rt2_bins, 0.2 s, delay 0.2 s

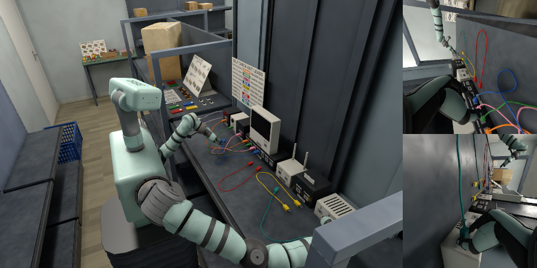R 632 -374 47, 73 5 -69, -6 100 1, 6, tips 20 27 104, 13 53 106, 6 38 53. L 437 258 116, 67 17 -72, -25 97 0, 14, tips 13 -21 104, 13 -58 105, 5 -37 62. Base. Camera -9 -773 882, 27 80 -53, 93 -36 -7

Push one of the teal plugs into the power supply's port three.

0 127 128 128 128 128 128 205 126 128 128 128 129 128 128 127 130 128 128 128 128 128 128 209 128 128 128 128 128 128 128 128 128 128 128 128
